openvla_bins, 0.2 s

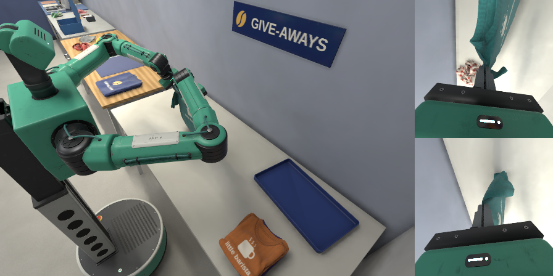R -26 -149 1049, 35 48 80, -73 68 -9, 2. L -163 -266 1183, 34 47 81, -73 68 -9, 2. Base. Camera 950, 0 -73 -69

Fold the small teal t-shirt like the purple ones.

151 102 128 128 128 126 11 148 104 126 128 126 126 0 128 128 128
